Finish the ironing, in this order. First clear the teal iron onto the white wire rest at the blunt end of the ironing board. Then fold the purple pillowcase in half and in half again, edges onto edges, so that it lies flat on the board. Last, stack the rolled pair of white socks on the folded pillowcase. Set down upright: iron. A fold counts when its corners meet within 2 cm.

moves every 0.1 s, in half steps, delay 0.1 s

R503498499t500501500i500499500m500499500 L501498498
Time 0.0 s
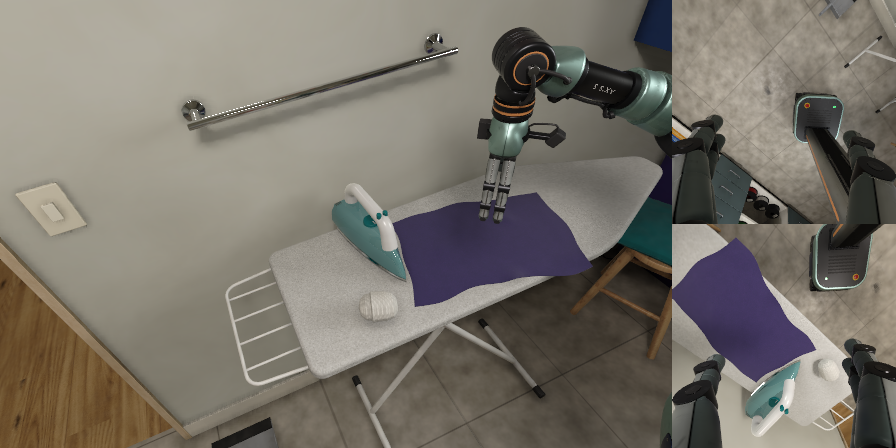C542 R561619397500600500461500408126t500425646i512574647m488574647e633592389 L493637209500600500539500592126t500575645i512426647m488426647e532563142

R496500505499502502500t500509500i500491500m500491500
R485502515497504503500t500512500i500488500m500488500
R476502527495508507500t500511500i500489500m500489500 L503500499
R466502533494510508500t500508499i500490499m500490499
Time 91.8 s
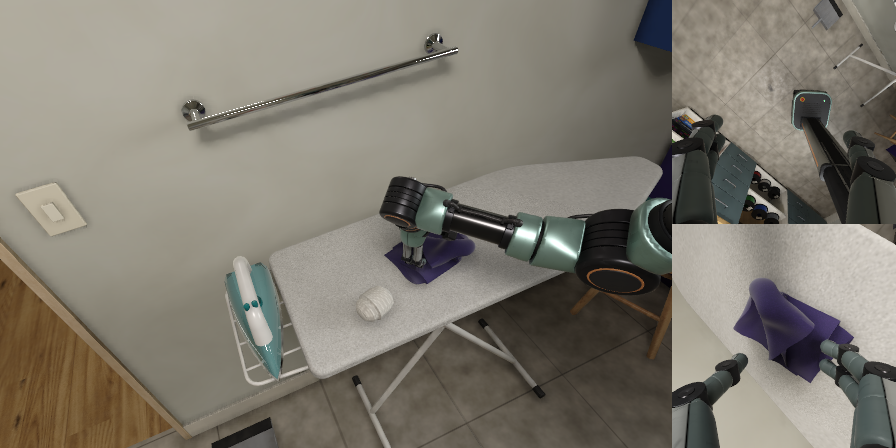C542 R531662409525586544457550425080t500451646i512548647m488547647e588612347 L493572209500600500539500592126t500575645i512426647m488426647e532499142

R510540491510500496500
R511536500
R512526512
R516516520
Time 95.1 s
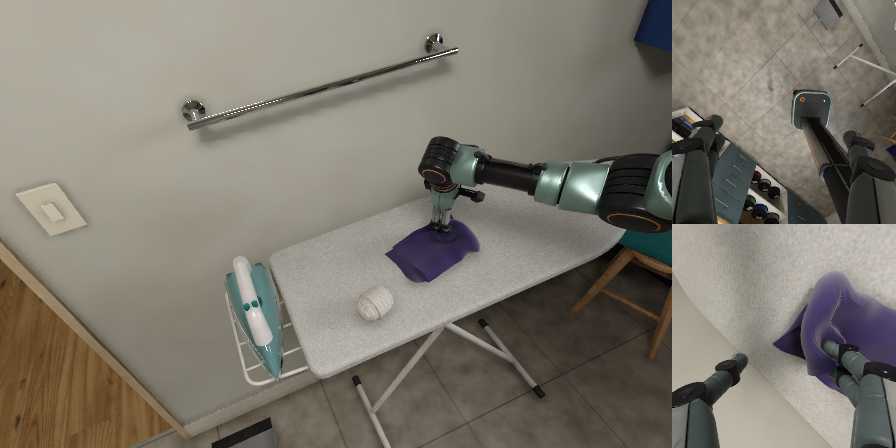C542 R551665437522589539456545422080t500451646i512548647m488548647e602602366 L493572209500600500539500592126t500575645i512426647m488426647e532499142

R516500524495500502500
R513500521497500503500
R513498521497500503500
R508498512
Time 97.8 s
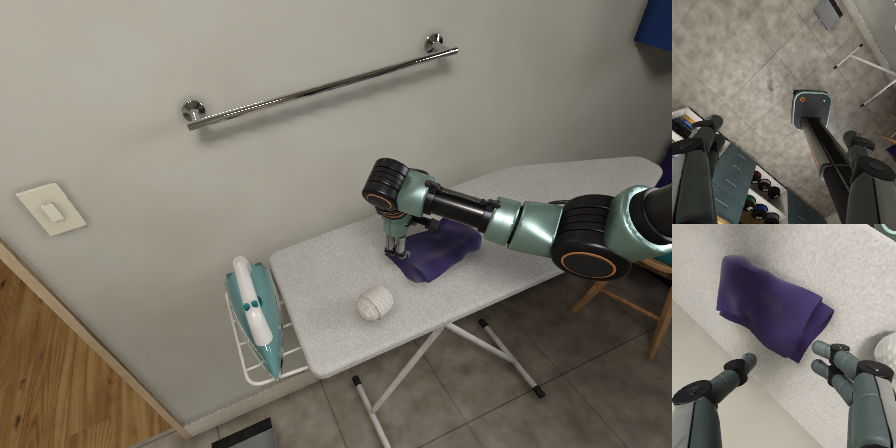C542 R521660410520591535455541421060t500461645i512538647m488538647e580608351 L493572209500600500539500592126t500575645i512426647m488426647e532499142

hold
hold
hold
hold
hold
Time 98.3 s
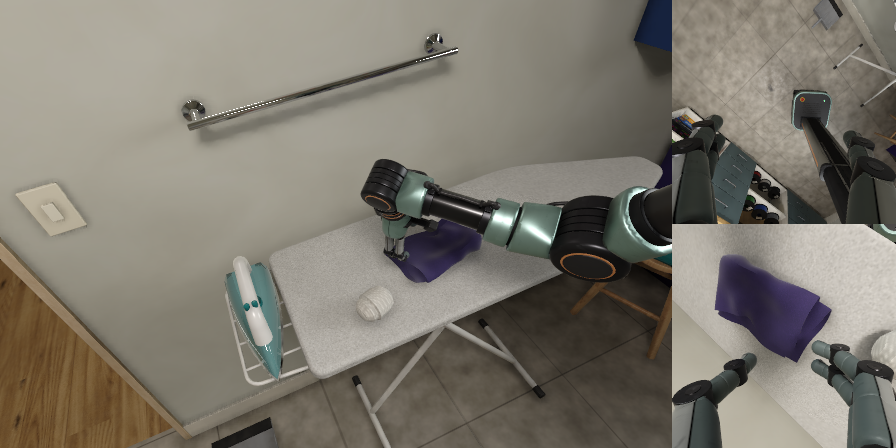C542 R521660410520591535455541421060t500461645i512538647m488538647e579608351 L493572209500600500539500592126t500575645i512426647m488426647e532499142

R504498502
hold
hold
hold
R500500504498504504500
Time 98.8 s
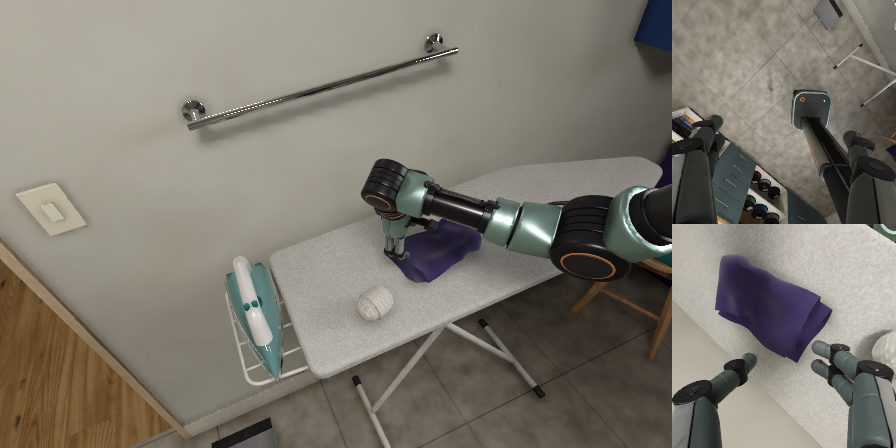C542 R521660410520591535455541421060t500461645i512538647m488538647e579608351 L493572209500600500539500592126t500575645i512426647m488426647e532499142

R498504510496510509500
R498506514494514515500
R497508518491518520500
R496510520491520522500
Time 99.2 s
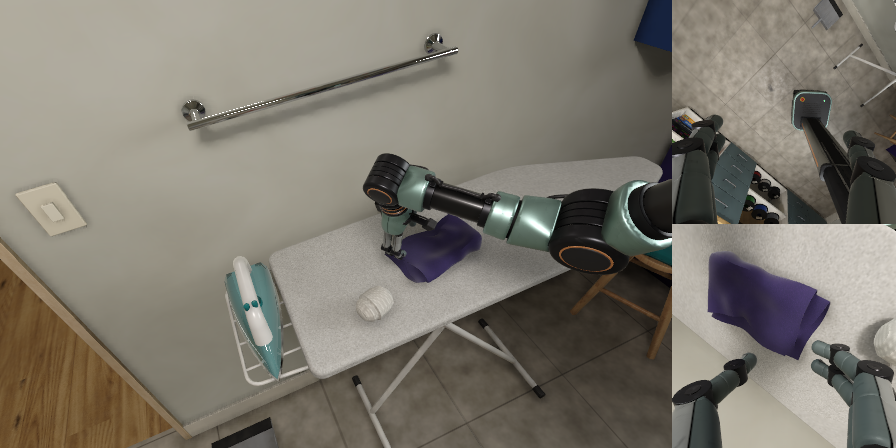C542 R521661412516594531446534423060t500461645i512538647m488538647e580607353 L493572209500600500539500592126t500575645i512426647m488426647e532499142

R496510520489520521500
R496510520489520521500
R494510519491520522500
R496510520491522522500
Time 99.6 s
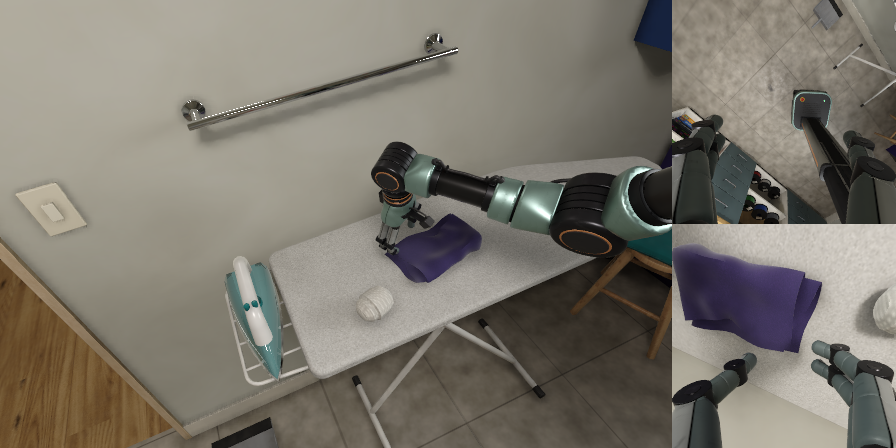C542 R519663416507597523433521429060t500461645i512538647m488538647e582604359 L493572209500600500539500592126t500575645i512426647m488426647e532499142

R496510520491520520500
R496510520491520520500
R494510519491520522500
R496508520489520521500
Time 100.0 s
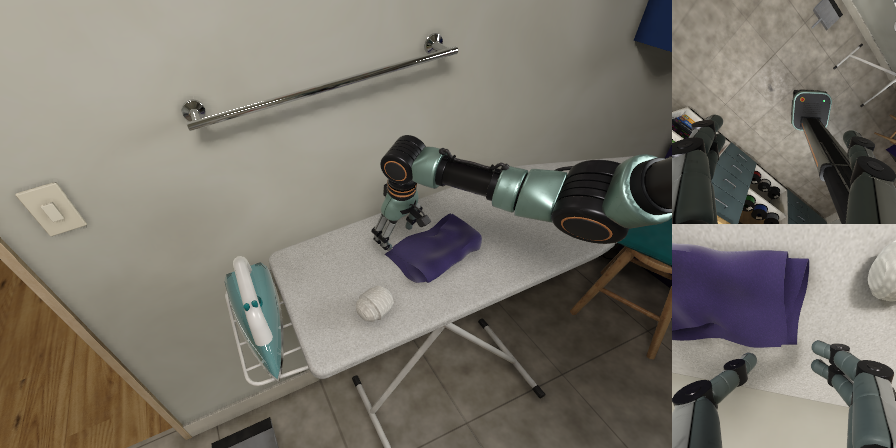C542 R517666420494599515420504441060t500461645i512538647m488538647e584602363 L493572209500600500539500592126t500575645i512426647m488426647e532499142

R497510518489520521500
R496510520491520522500
R497514518491520520500
R497522518493516517500
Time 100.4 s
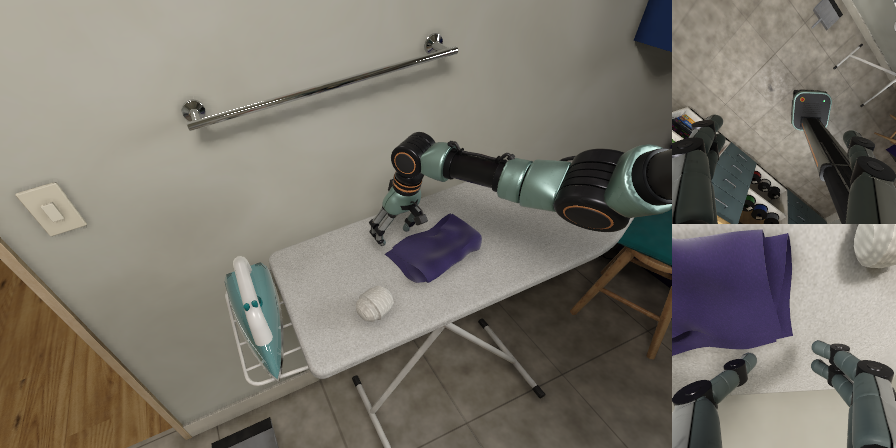C542 R515669424481598510413487453060t500461645i512538647m488538647e586600366 L493572209500600500539500592126t500575645i512426647m488426647e532499142

R495534517495510511500
R494536515498504506500
R495530511
R498518504
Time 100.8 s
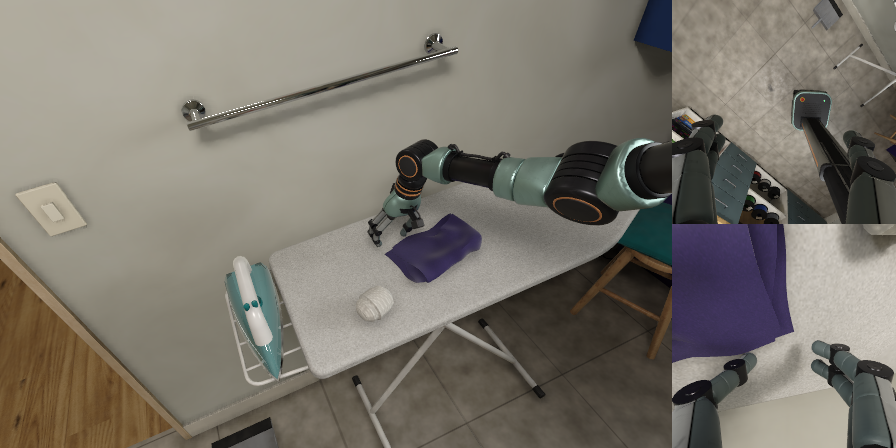C542 R514676428475596507411480460060t500461645i512538647m488538647e582597368 L493572209500600500539500592126t500575645i512426647m488426647e532499142

R502506501
hold
hold
hold
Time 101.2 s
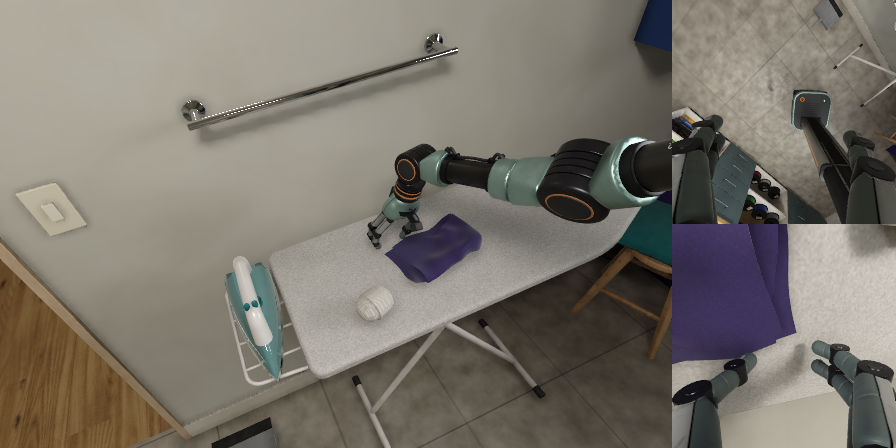C542 R514678429475596508411480460060t500461645i512538647m488538647e579596368 L493572209500600500539500592126t500575645i512426647m488426647e532499142

hold
R501504498
R502510496
R504512495
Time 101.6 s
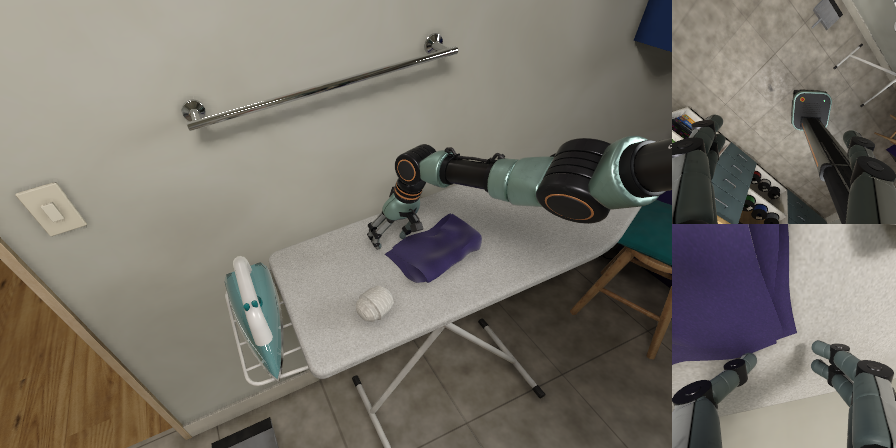C542 R514678429475596508411480459060t500461645i512538647m488538647e579596368 L493572209500600500539500592126t500575645i512426647m488426647e532499142

R504512495
hold
hold
R503498499
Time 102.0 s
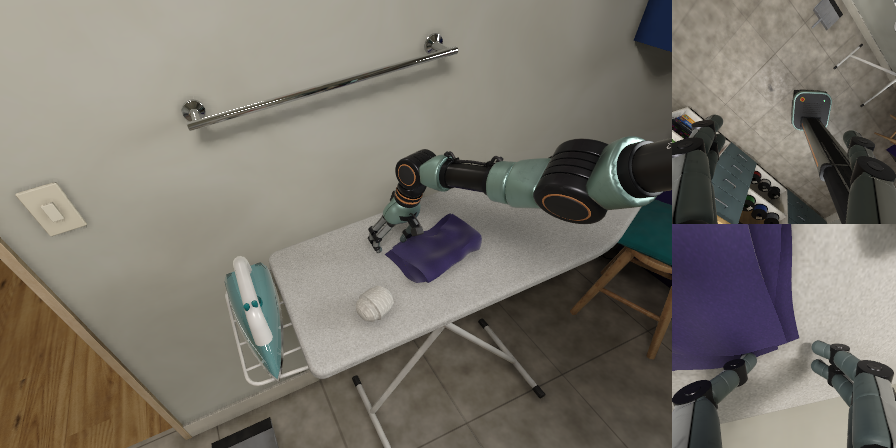C542 R514681428475596508411480459060t500461645i512538647m488538647e578596368 L493572209500600500539500592126t500575645i512426647m488426647e532499142

hold
hold
R503500499
hold
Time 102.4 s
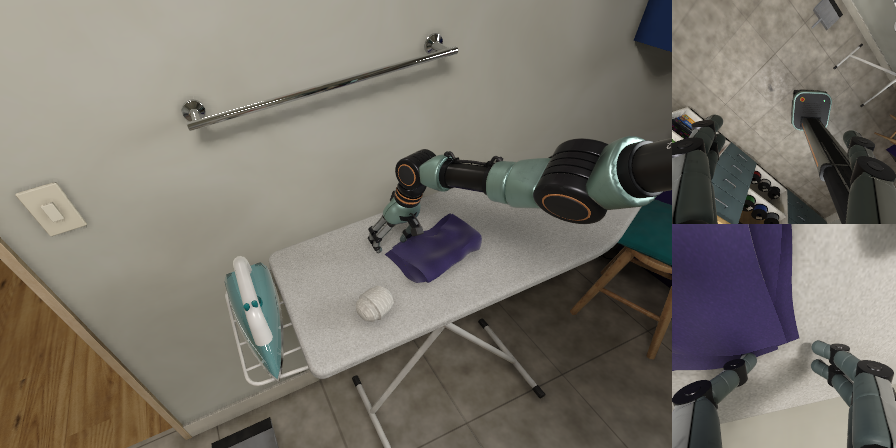C542 R514681428475596508411480459060t500461645i512538647m488538647e578596368 L493572209500600500539500592126t500575645i512426647m488426647e532499142

R503500499
R501500498t500499500
R500500496
R496500494
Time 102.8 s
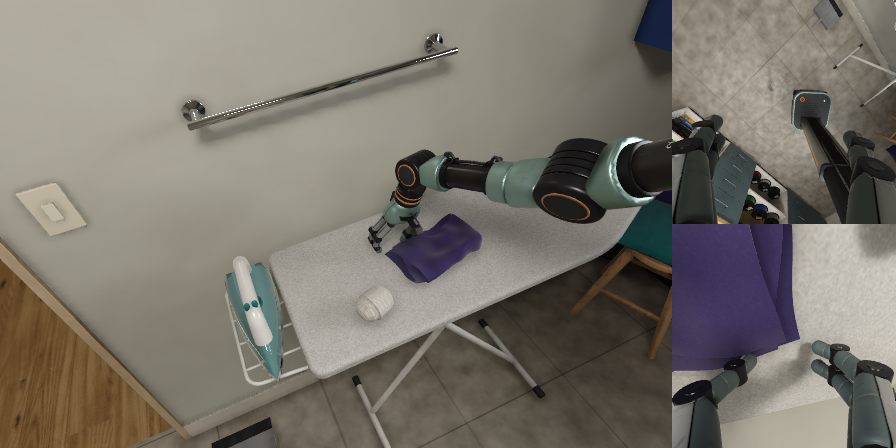C542 R514681428475596508411480459060t500461645i512538647m488538647e578595368 L493572209500600500539500592126t500575645i512426647m488426647e532499142

R495500491
R493498491499502502500t500500501
R493498491
R493498491t500501501
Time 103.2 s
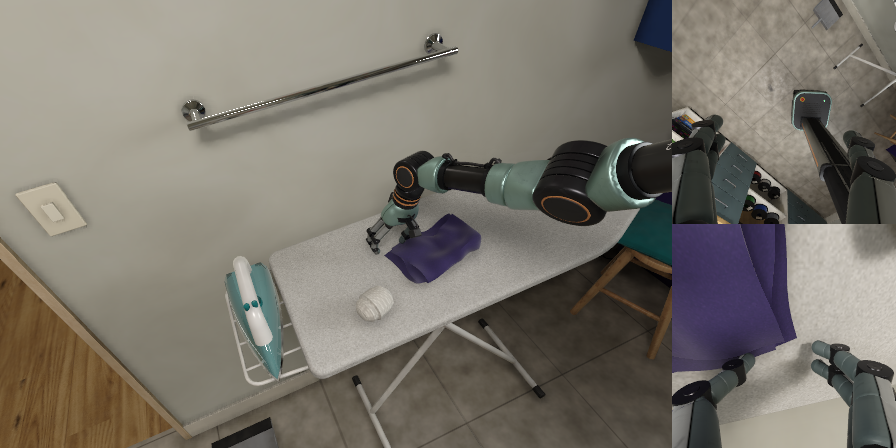C542 R513681427475596508411480460062t500459646i512538647m488538647e577596367 L493572209500600500539500592126t500575645i512426647m488426647e532499142

R493500491t500502500
R495500491t500503500
R496500494
hold
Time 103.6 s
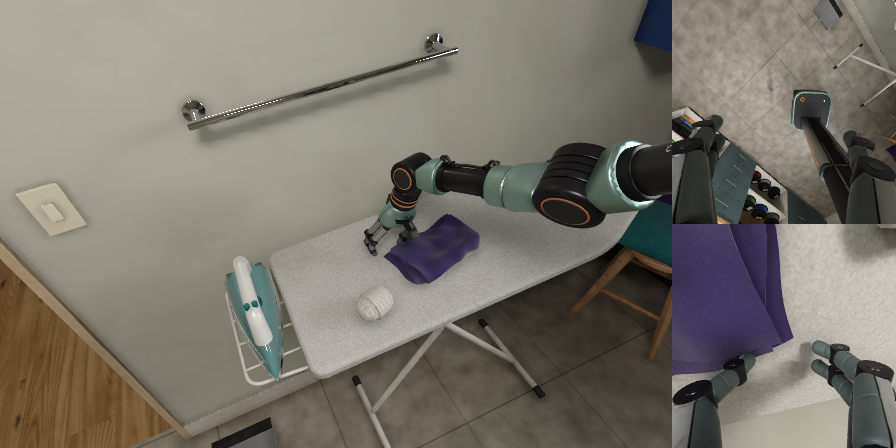C542 R511681426475596508411480460061t500460646i512538647m488538647e577596366 L493572209500600500539500592126t500575645i512426647m488426647e532499142

hold
R501498498t500502499
hold
Rt500502499
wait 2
R501484503500498500500t500497500i500503500m500503500
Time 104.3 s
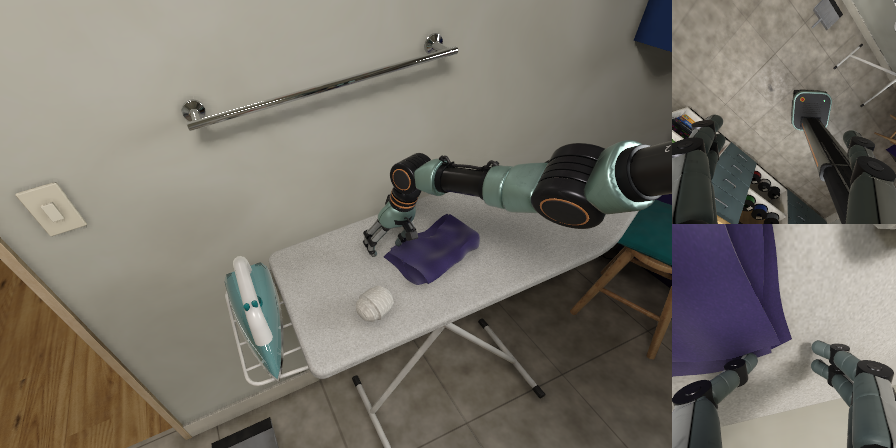C542 R511681425475596508411480460059t500462645i512538647m488538647e577596366 L493572209500600500539500592126t500575645i512426647m488426647e532499142

R502474505501496498500t500496500
R507480505503490497500
R513494501504486495500
R513498501504484495500
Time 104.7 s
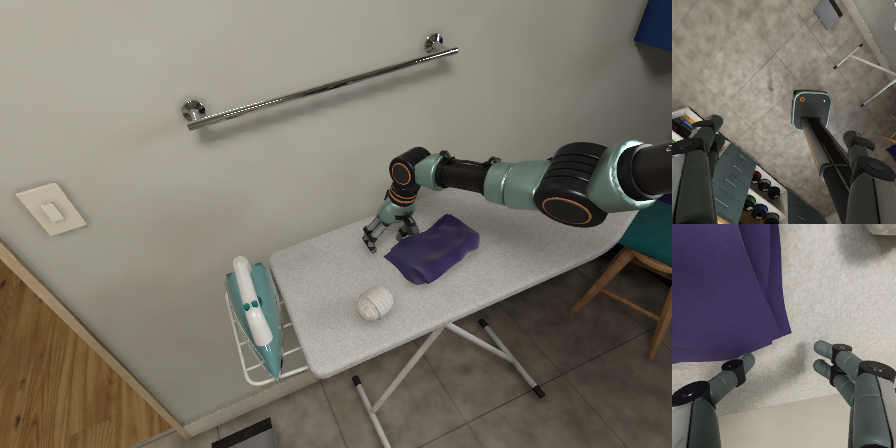C542 R511678426476597508412482455065t500459645i512541647m488540647e578596367 L493572209500600500539500592126t500575645i512426647m488426647e532499142

R511500500504484495500
R512500498504484495500
R514502497503482493500
R513500499503482493500
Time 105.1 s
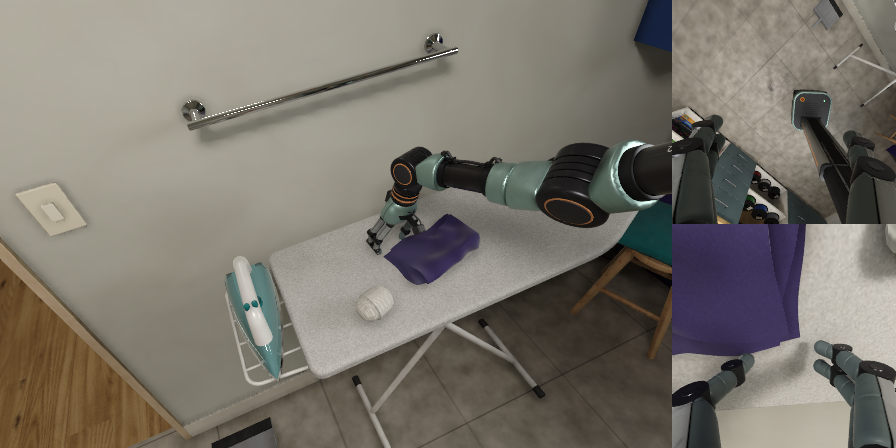C542 R514678426478597508418486445065t500459645i512541647m488541647e579597367 L493572209500600500539500592126t500575645i512426647m488426647e532499142

R512500498504484495500
R513502499504484495500
R513502499504484495500
R513502499504484495500
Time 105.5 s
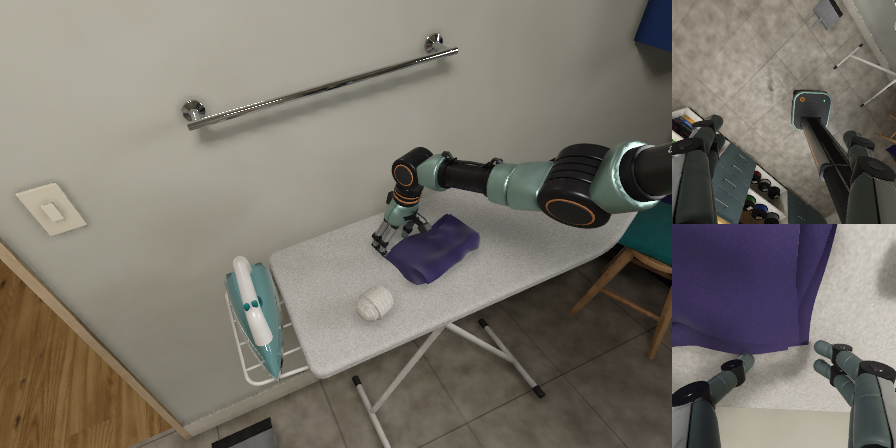C542 R516679426482598508424491435065t500459645i512541647m488541647e579597367 L493572209500600500539500592126t500575645i512426647m488426647e532499142

R512504498502484494500
R509512499502490494500
R503516499
R503512497500498500500
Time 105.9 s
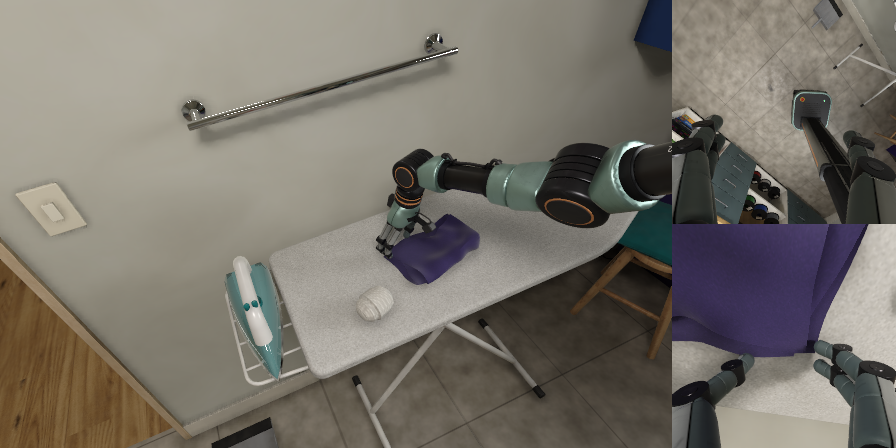C542 R518680427484598509430495429065t500459645i512541647m488541647e579597367 L493572209500600500539500592126t500575645i512426647m488426647e532499142

hold
Rt500499501
hold
hold
R503500499
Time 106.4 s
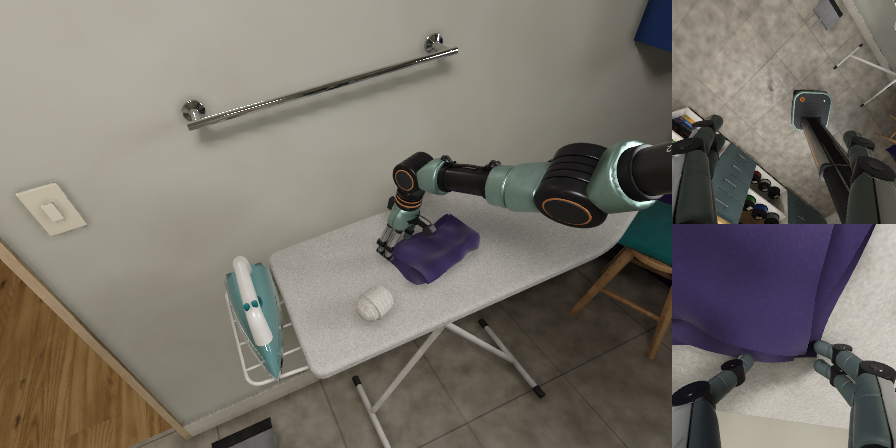C542 R518682426484598509431495428066t500458645i512541647m488541647e578597366 L493572209500600500539500592126t500575645i512426647m488426647e532499142

R504504500
R505504498
hold
hold
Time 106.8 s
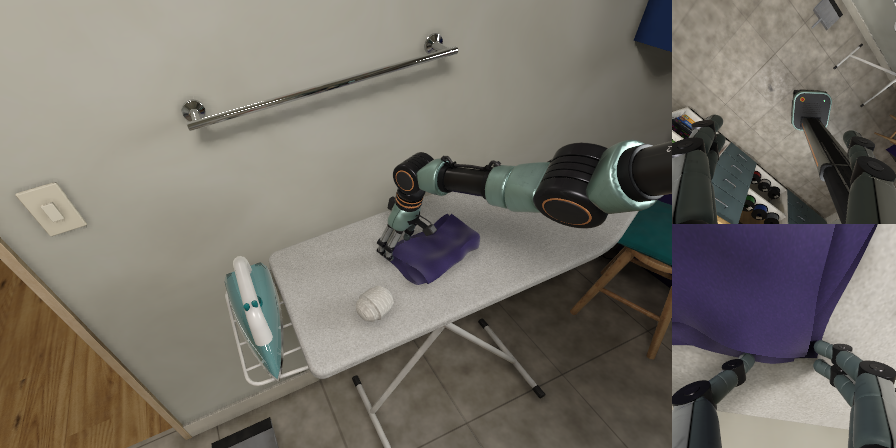C542 R518682426484598509431495428065t500459646i512541647m488541647e578597366 L493572209500600500539500592126t500575645i512426647m488426647e532499142

hold
Rt500498500
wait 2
Rt500501500i500498500m500498500
R503502497501502498500t500505500i500495500m500495500
R501502494503502497500
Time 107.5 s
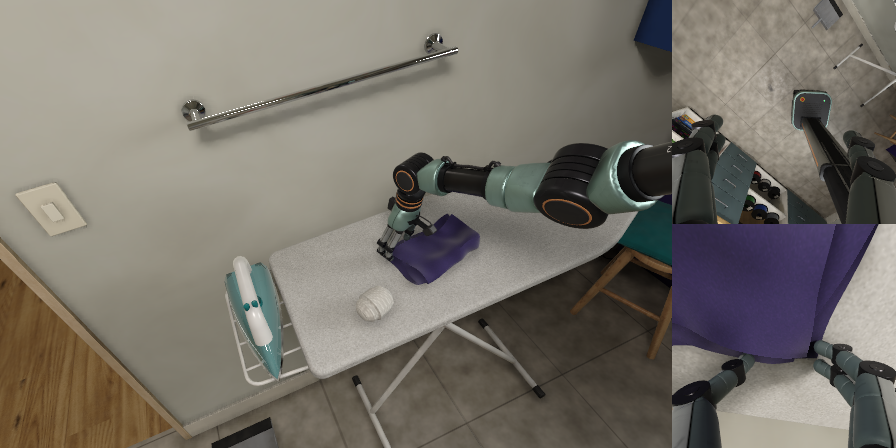C542 R518683426484598509431495428065t500459645i512541647m488540647e578597366 L493572209500600500539500592126t500575645i512426647m488426647e532499142

R497502492t500505500i500495500m500495500
R496502490t500505500i500495500m500495500
R498502490t500505500i500495500m500495500
R497502492t500502500i500499500m500499500
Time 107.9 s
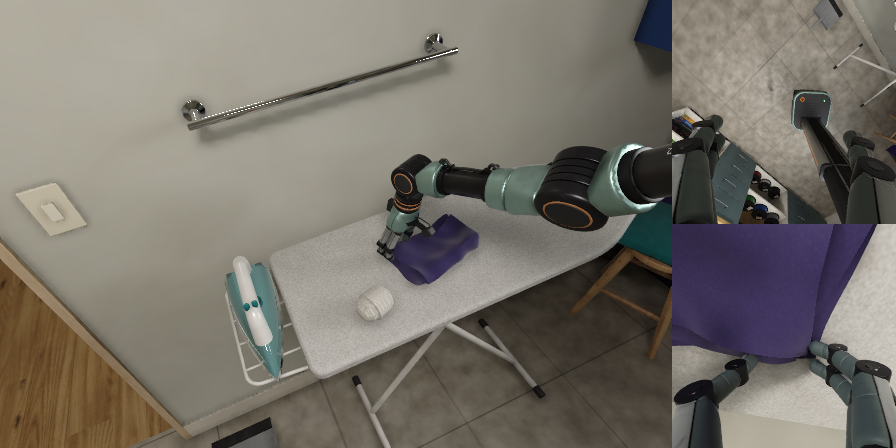C542 R518683426486598511430498428056t500462646i512536646m488535647e578597365 L493572209500600500539500592126t500575645i512426647m488426647e532499142

R499502493t500506499i500496500m500496500
Rt500511498i500493499m500493499
Rt500513498i500492499m500491499
Rt500510498i500492499m500492499
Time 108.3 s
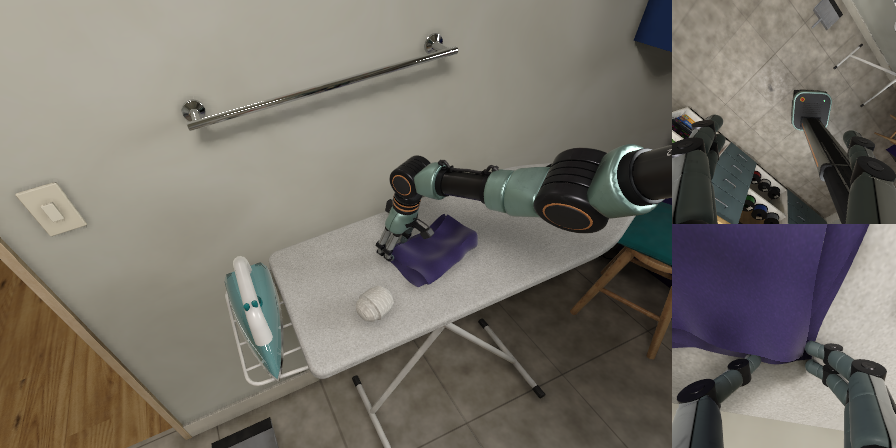C542 R517683425485598511430498428046t500468645i512530646m488530646e577598365 L493572209500600500539500592126t500575645i512426647m488426647e532499142

Rt500505500i500495500m500496500
Rt500503500i500495500m500497500
Rt500503500i500495500m500497500
Rt500504500i500495500m500497500
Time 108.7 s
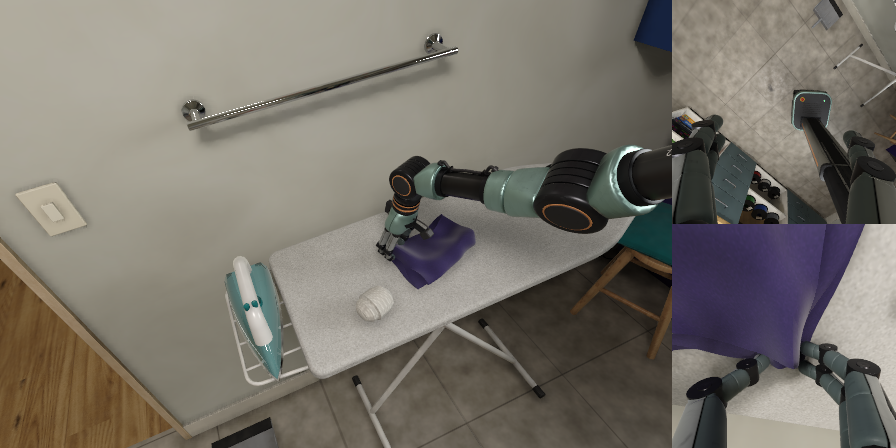C542 R516683425485598511430497428030t500477644i512525646m488523646e577598365 L493572209500600500539500592126t500575645i512426647m488426647e532499142

Rt500502500
hold
Rt500499501
R502498501500500500500i500497500m500501500
Rt500495501i500501500m500505501
R504496502t500488501i500510500m500513501
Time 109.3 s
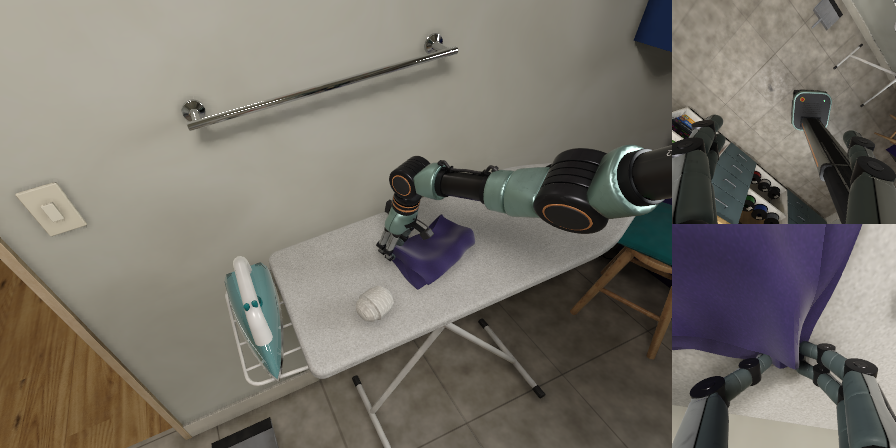C542 R516683424485598510430497428027t500478644i512524646m488520646e577598365 L493572209500600500539500592126t500575645i512426647m488426647e532499142

R504494502t500483501i500515501m500517501
R504492502t500484500i500513500m500514500
R500490504t500489500i500508500
R498486506t500496500
